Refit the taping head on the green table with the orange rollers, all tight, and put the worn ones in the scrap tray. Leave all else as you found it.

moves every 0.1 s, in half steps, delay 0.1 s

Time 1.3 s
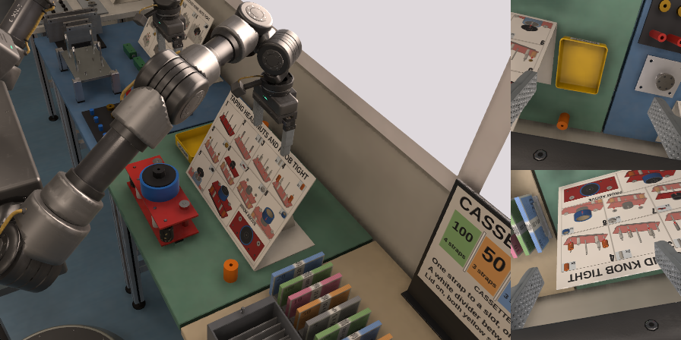C541 R518678480500600500451500587110e469620439 L449682568500600500451500587110e388613561

hold
R481512505500496500500
R451528513500486500460e521476452
R417542524500474500460e521466431
R394550532500466500460e509468443
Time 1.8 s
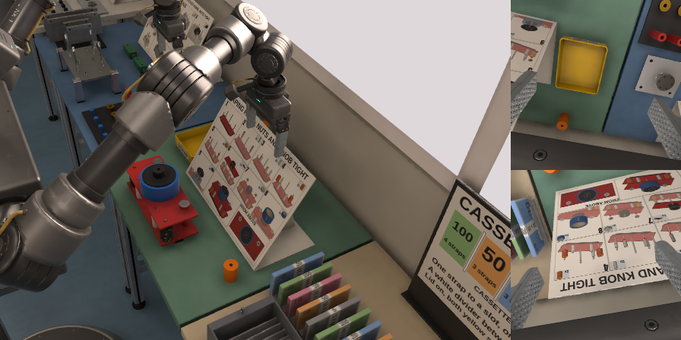C541 R510683483500600499444501583107e472617431 L450682569500600500451500587110e388614561

R380558537502460501460e507480463
R373564540502456501460e507498488
R375568541502452501472e509514508
R378568543502450501500e506524526
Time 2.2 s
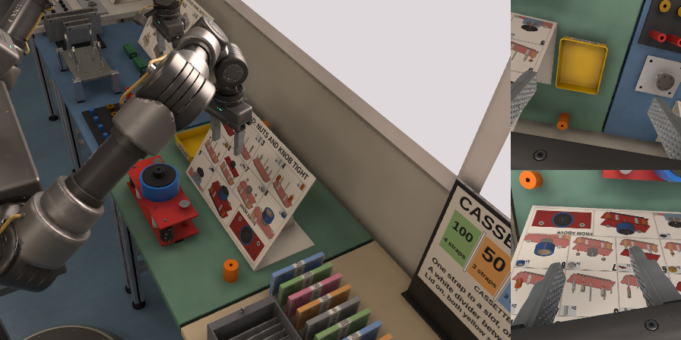C541 R487695490501600500423501564051e473615428 L449682568500600500451500587110e388613561

R380568540501452503500
R381568538499454502500
R380568537500456500500
R383566539500458500500
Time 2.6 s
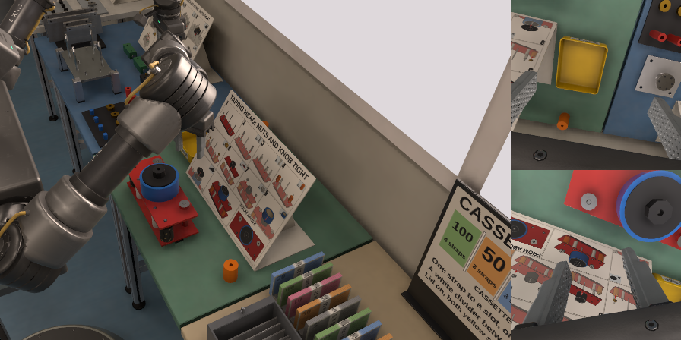C541 R461709499501600500406501534051e471621437 L449682568500600500451500587110e388613561

R395558534502464501500
R418546527501474503500e470520548
R447530516502486501500e479512529
R475512507500494500500
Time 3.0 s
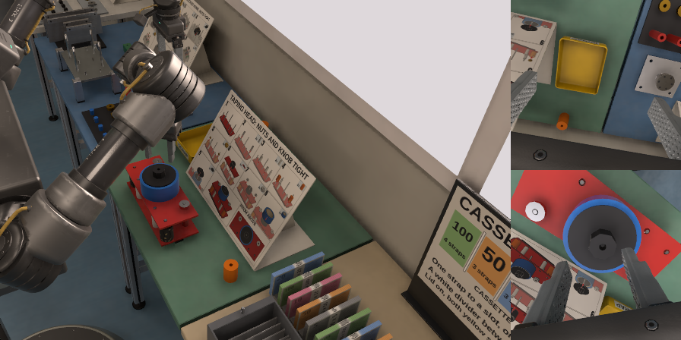C541 R447717503500600500402500519051e466625447 L449682569500600500451500587110e388613561

R493502500
hold
hold
R507518500
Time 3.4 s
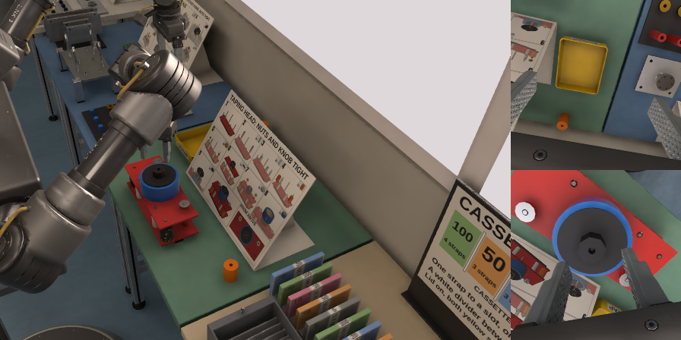C541 R446717504500600500402500518051e465625447 L449682568500600500451500587110e388613561

R510536499
R510542499
R504534500
R500528500
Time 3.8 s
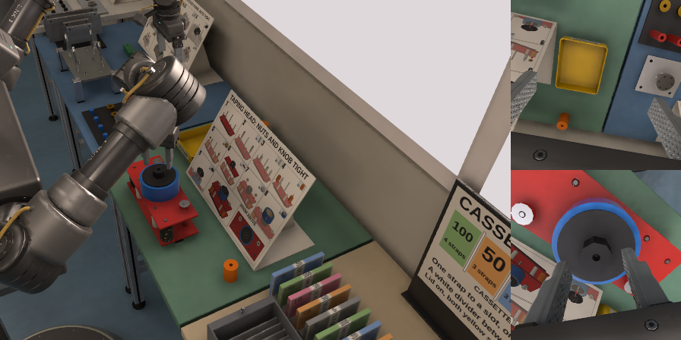C541 R448725504500600500402500518051e467630449 L450682569500600500451500587110e388613561

R498526499
R499526497
R501524498502500501460
R501516498500500500460
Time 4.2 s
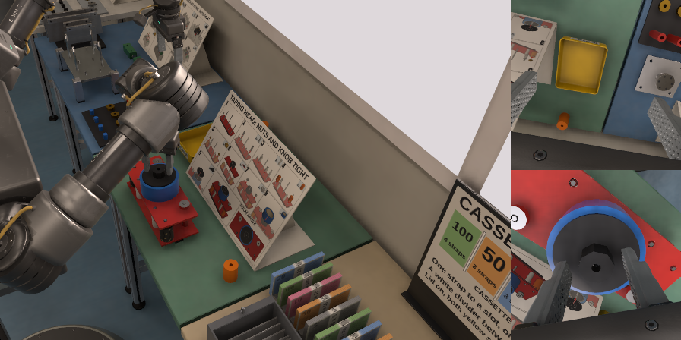C541 R448729503500600500402500518051e469633450 L449682569500600500451500587110e388613561

R500506500500500500460
R500500500500500500461
hold
hold
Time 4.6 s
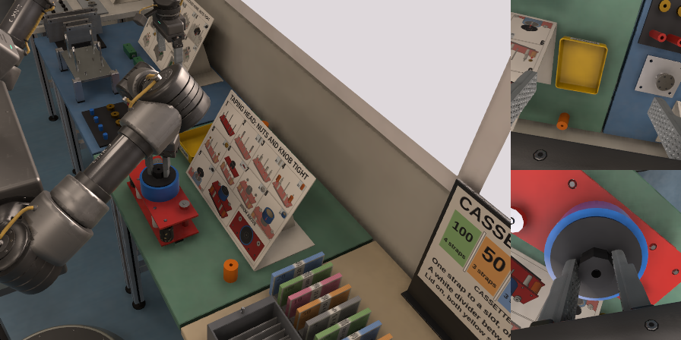C541 R447730503500600500402500518032e469634450 L449682569500600500451500587110e388614561

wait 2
R502500501500454500500e491486499
R502498501500406500500
R502500501500374500500
R500500500500370500500e477472500
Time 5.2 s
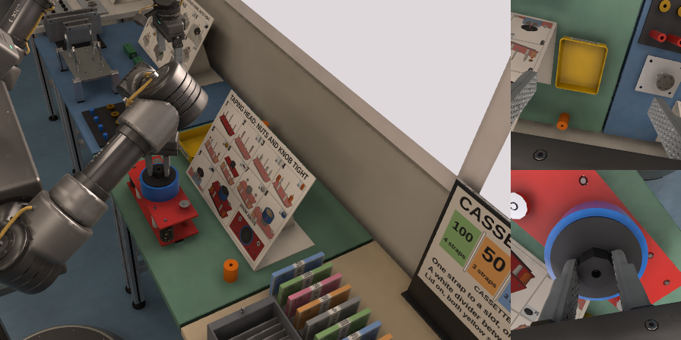C541 R448730503500600500402500481032e467631450 L449682568500600500451500587110e388613561

R500498500500370500500
R500498500500370500500e471470502
R500498500502372501500e484482500
R498498499502372501500
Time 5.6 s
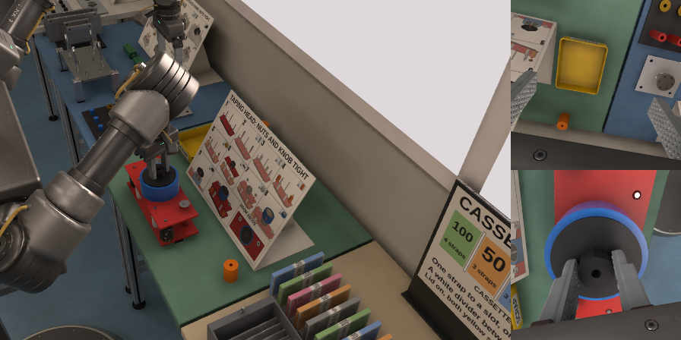C541 R448730503500600500461500408032e462626451 L449682569500600500451500587110e388613561

R498498499503372499500e501500498
R498500499503372499500e503502499
R498500499502372501500e505504499
R499498497502370501500e501498498
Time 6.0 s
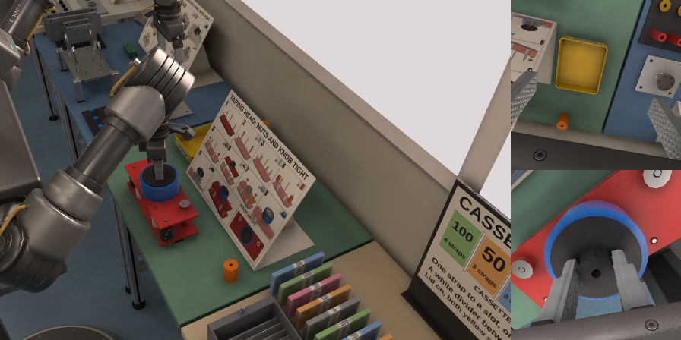C541 R448730504500600500533500406032e461626451 L450682569500600500451500587110e388613561

R499498497502370501500e504500498
R499498497502370501500e505500496
R499498497502372501500e504500498
R500500496502372501500e506502497
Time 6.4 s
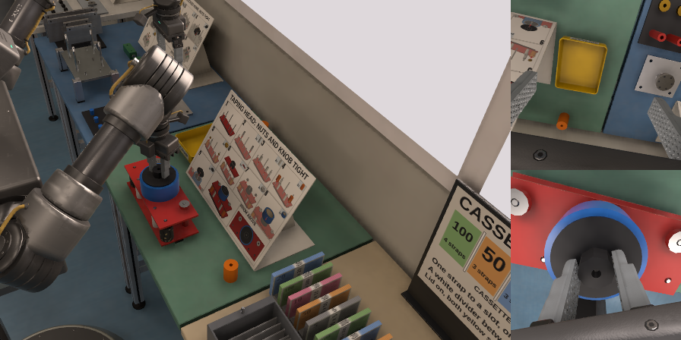C541 R448730504500600500596500474032e461626451 L449682569500600500451500587110e388613561

R500498496502372501500
R500498496500372500500e505500496
R500498496500372500500
R503500495500370500500e505504499
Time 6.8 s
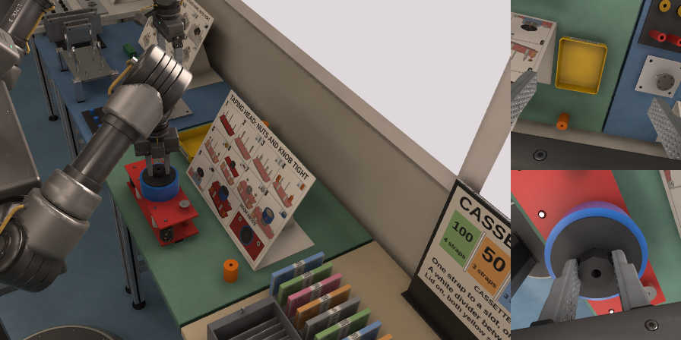C541 R447730504500600500589500546032e461625451 L449682569500600500451500587110e388613561

R502500497500370500500e504502498
R503498495500374500500e505502499
R504498498500372500500e505502499
R504498498501370498500
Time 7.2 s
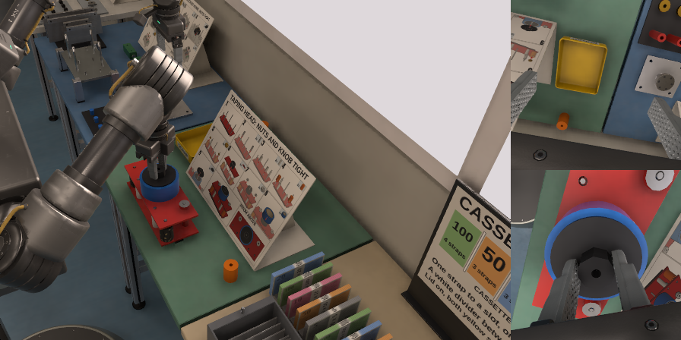C541 R447730504499600500524500597032e461625451 L449682569500600500451500587110e388613561

R504498498501370498500
R504498498501378498514
R504500498501418498513
R503500499502466501500
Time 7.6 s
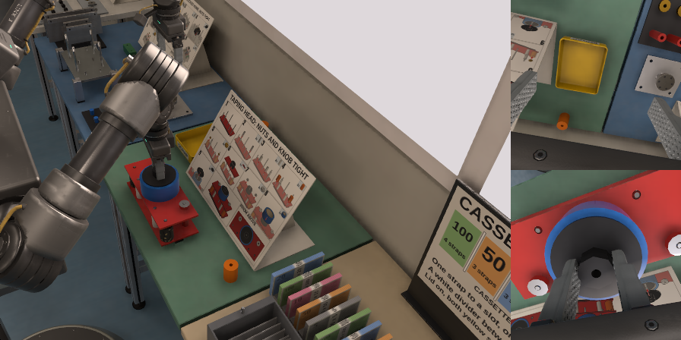C541 R448730503500600500445500584042e458623451 L449682569500600500451500587110e388613561

R500500500502538501500
R502498501500594500500
R500500500500626500500
R500500500500634500500
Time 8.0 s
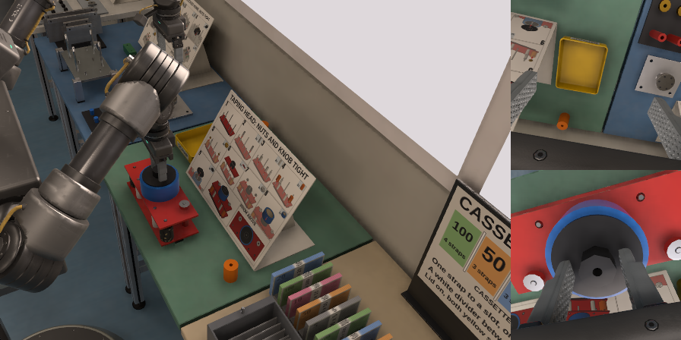C541 R448730503500600500483500598045e462625451 L449682568500600500451500587110e388613561

R499500497500636500500
R500500500500634500500
R500500500499636502500
R500500500499636502500
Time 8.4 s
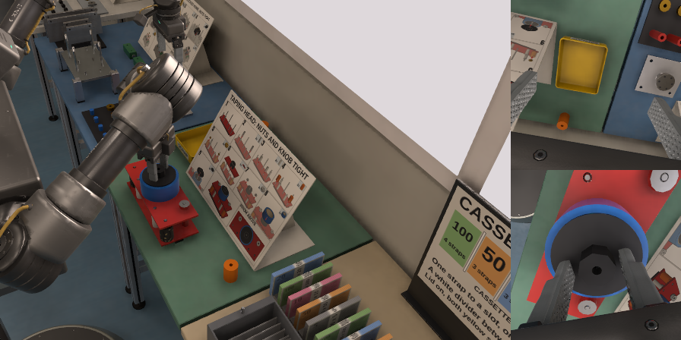C541 R448730503500600500557500582045e467631450 L449682568500600500451500587110e388613561

R500500500500636500500
R500500500498634499500
R500500500498636499500
R498500499500634500500e513524501
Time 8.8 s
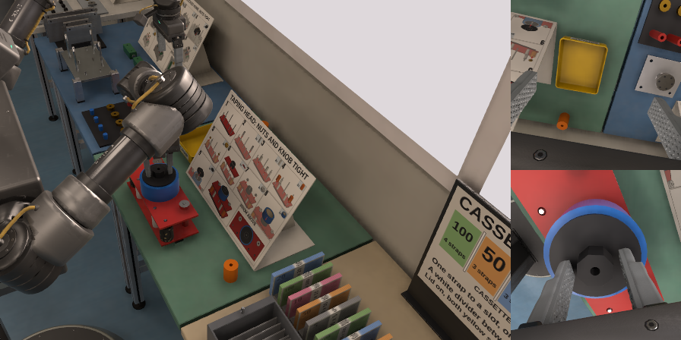C541 R448730503500600500600500506045e471637450 L449682568500600500451500587110e388613561

R500500500500636500500
R500500500500636500500e509518501
R500500500500634500500e504508500
R498500499500634500500
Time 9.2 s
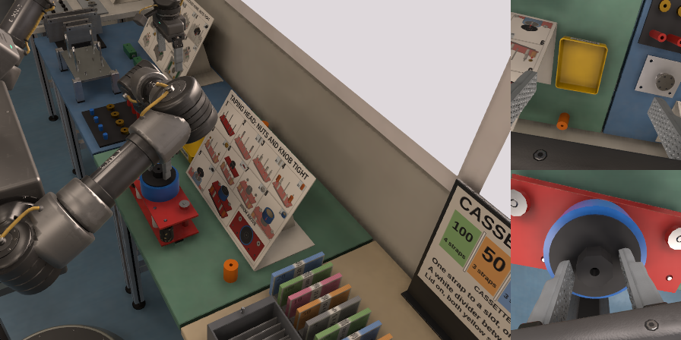C541 R448730503500600500567501426045e473641450 L449682568500600500451500587110e388613561

R498500499500636500500e500500500
R501500498499636502500e500500500
R501498498499634502500e496490500
R500498500499636502500e500500500
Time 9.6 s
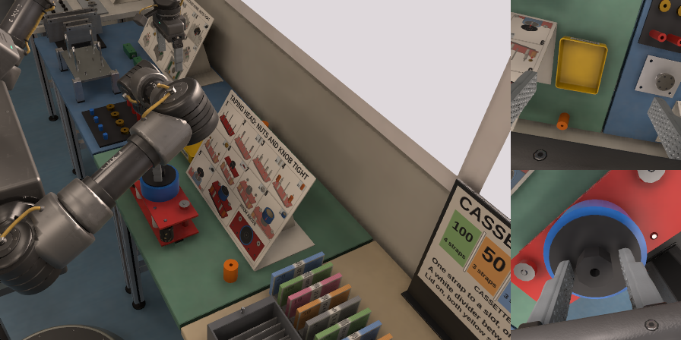C541 R448730503500600500484500401045e473641450 L449682569500600500451500587110e388613561

R500500500500634500500e496494500
R500500500500636500500
R500500500500634500500e497496501
R500500500499636502500
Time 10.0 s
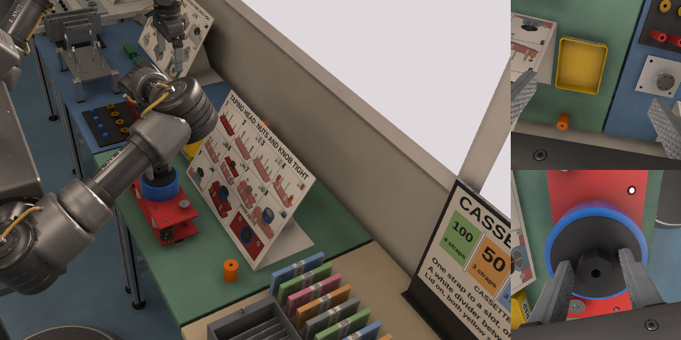C541 R448730503500600501413500451045e473641450 L449682569500600500451500587110e388614561

R501500498499634502500e503508502
R498500499499628502500e502504501
R501500498500586500500
R500500500500538500500
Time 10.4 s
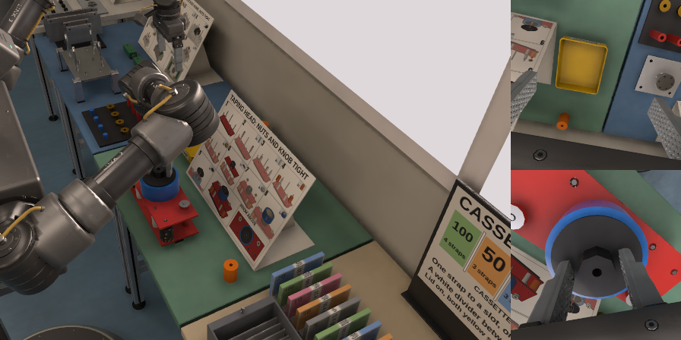C541 R448730503500600500408500539045e473641450 L449682569500600500451500587110e388613561

hold
hold
hold
R498500499500450500460e491484499
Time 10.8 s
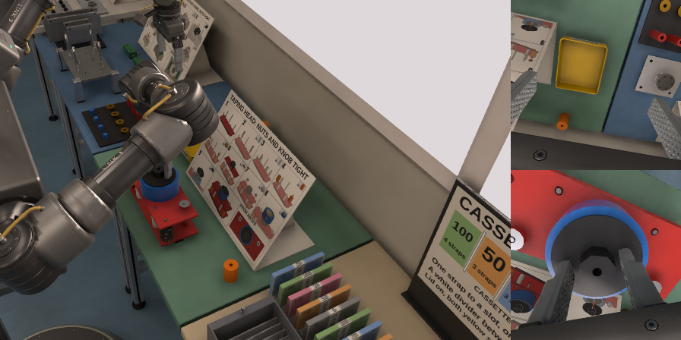C541 R448730503500600500409499542045e474641450 L449682569500600500451500587110e388613561

R498500499500402500460
R498498499501370498460
R500498500500368500460e482470499
R501498498500368500500
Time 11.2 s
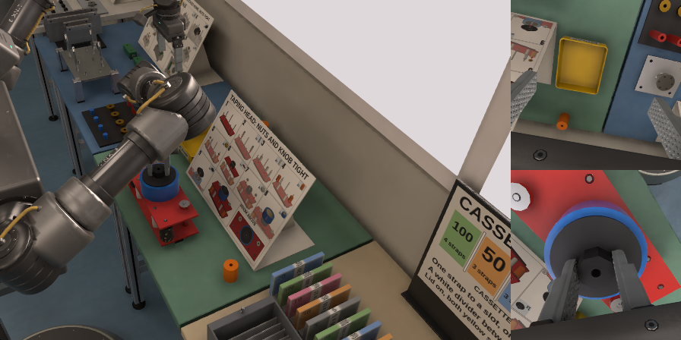C541 R448730503499600500404500471032e471637450 L449682569500600500451500587110e388613561

R501498498501366498500
R500498500501366498500e478468499
R498498499501366498500
R499498497501366498500
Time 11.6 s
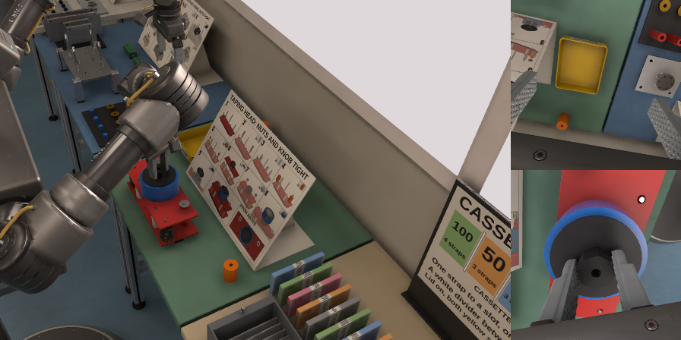C541 R448730504499600500462500407032e467631450 L449682569500600500451500587110e388614561

R499498497503366499500e475470499
R499498497503366499500
R499498497503368499500
R499498497503368499500e489486498
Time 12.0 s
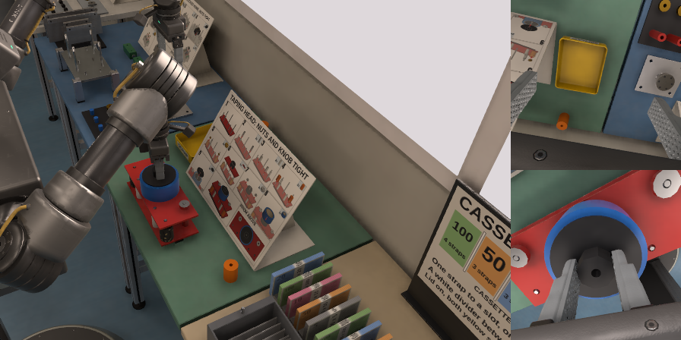C541 R448730504500600500548500412032e462626451 L449682569500600500451500587110e388614561

R499498497502368501500e501496498
R499498497502368501500
R499498497502368501500e506502497
R499498497502368501500
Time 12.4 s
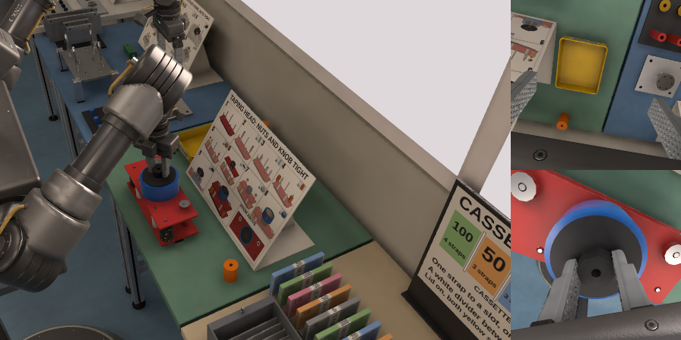C541 R448730504500600500598500481032e460625451 L449682569500600500451500587110e388613561

R500498496502366501500e509504496
R500498496502366501500e506502497
R500498496502366501500e507502495
R500498496502366501500e506502497
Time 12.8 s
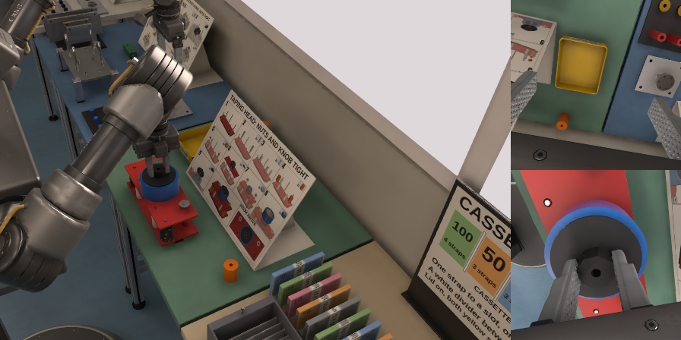C541 R447730504500600500569500572032e461625451 L449682569500600500451500587110e388613561

R502498497500366500500e502500497
R502498497500366500500e506502497
R502498497500366500500
R502498497500368500500
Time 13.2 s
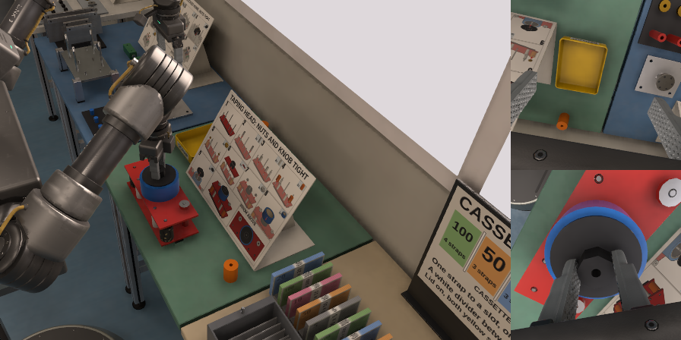C541 R447730504500600500499500600032e461625451 L449682569500600500451500587110e388613561

R501498498500374500514
R501498498500412500513
R503498499500466500500
R503498499500538500500
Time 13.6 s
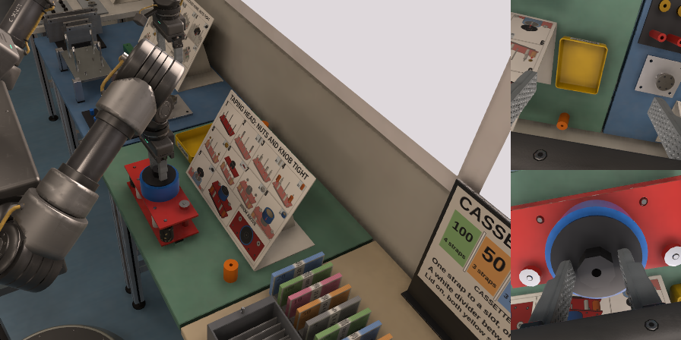C541 R448729503500600500443500582045e458622451 L449682568500600500451500587110e388613561

R500500500500594500500
R498500499500628500500
R500500500500634500500
R501500498500636500500
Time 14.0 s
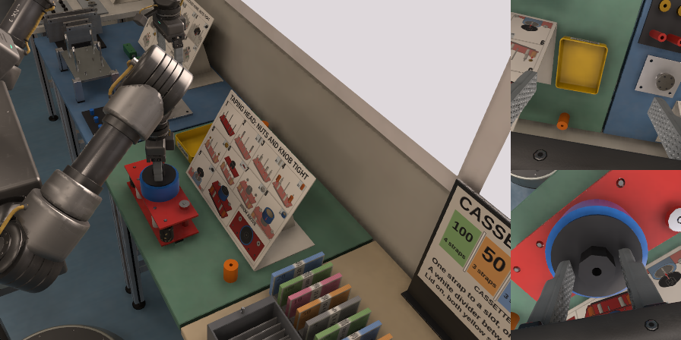C541 R448729503500600500511500599045e463626450 L449682569500600500451500587110e388613561

R500500500500636500500
R500500500500636500500
R500500500500636500500e519524499
R500500500500634500500
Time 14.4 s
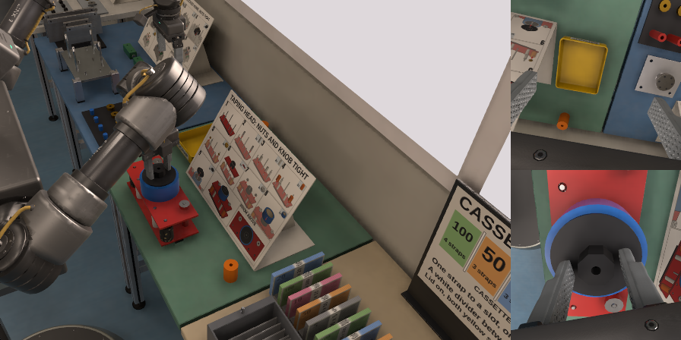C541 R448729503500600500585500553045e468632450 L449682568500600500451500587110e388613561

R500500500500634500500
R500500500500634500500
R501500498500636500500
R499500497499636502500
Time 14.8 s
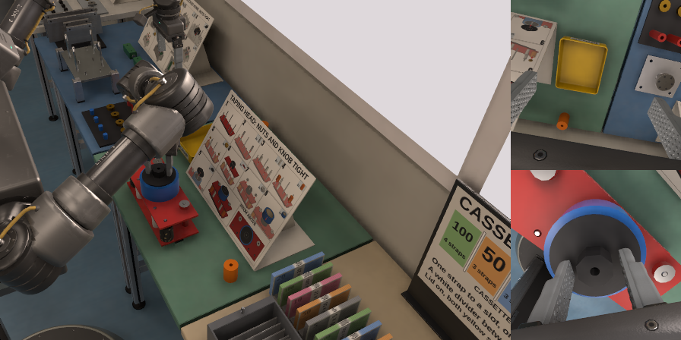C541 R448729503500600501590501457045e472637450 L449682569500600500451500587110e388613561

R500500500499636502500e512526502
R500500500498634499500e502510504
R500500500498634499500e498502503
R498500499500634500500e497494501
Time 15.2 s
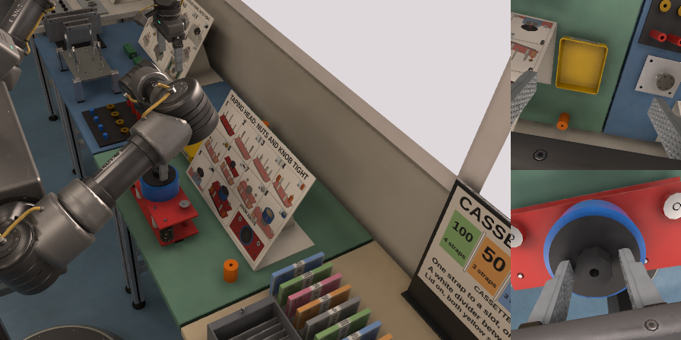C541 R448729503500600500533500406045e473640450 L449682568500600500451500587110e388613561

R500500500500634500500e500500500
R500498500500636500500e497496501
R500500500499636502500e499502502
R500500500500634500500e500500500
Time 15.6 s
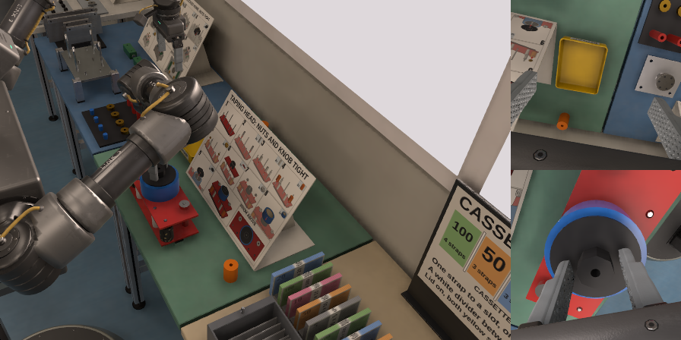C541 R448729503500600500439500421045e473640450 L449682568500600500451500587110e388613561

R498500499500636500500e500502500
R498500499500636500500e500500500
R500500500499636502500e500500500
R500500500499636502500
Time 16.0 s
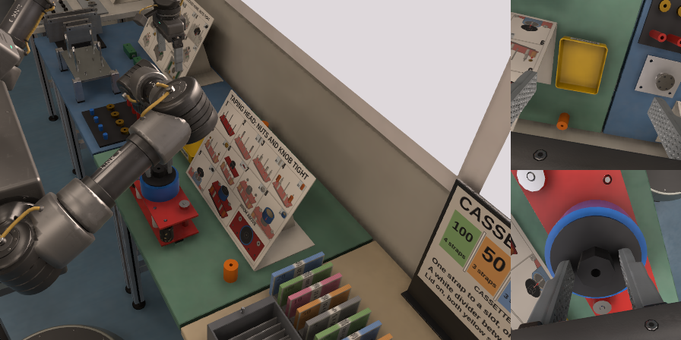C541 R448729503500600500401500488045e473640450 L449682568500600500451500587110e388613561

R500500500500628500500
R500500500500584500500e506514501
R500500500500538500500
hold
